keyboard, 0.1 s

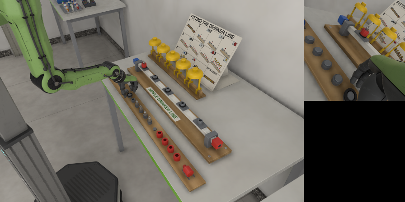R -167 748 996, 0 100 0, 62 0 78, 43, tips 15 18 124, 24 76 125, 6 76 125, -10 40 66. Base. Camera 786, -4 63 77, 100 7 0

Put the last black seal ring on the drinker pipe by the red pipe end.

> f3
